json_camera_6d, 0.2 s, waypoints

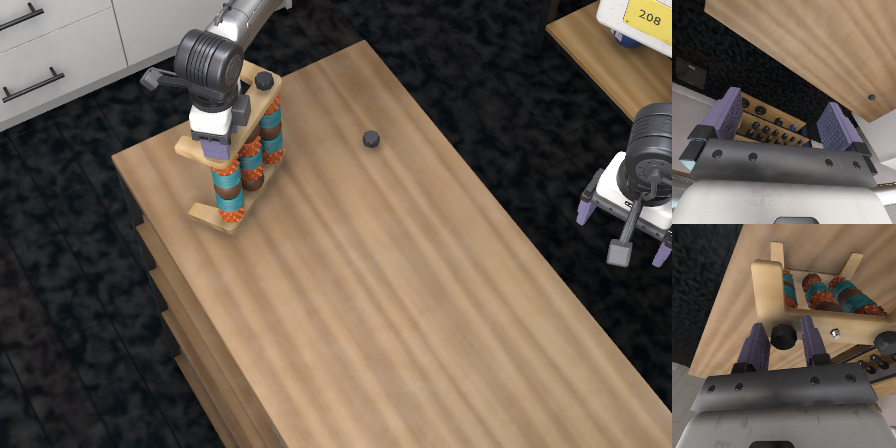R -172 -129 1611, 0 53 85, 18 -83 53, 40. L 359 7 1334, 0 53 85, -81 -49 31, 94. Camera 1516, 0 -53 -85
{"right": {"position": [-0.172, -0.129, 1.611], "rotation": [-0.984, -0.153, 0.094, 0.180, -0.832, 0.525], "gripper": 0.040}, "left": {"position": [0.359, 0.007, 1.334], "rotation": [-0.581, 0.688, -0.435, -0.814, -0.492, 0.309], "gripper": 0.094}}

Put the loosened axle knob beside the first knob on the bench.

{"right": {"position": [-0.172, -0.128, 1.611], "rotation": [-0.784, -0.526, 0.330, 0.621, -0.663, 0.419], "gripper": 0.040}, "left": {"position": [0.359, 0.007, 1.334], "rotation": [-0.580, 0.689, -0.436, -0.815, -0.491, 0.309], "gripper": 0.094}}
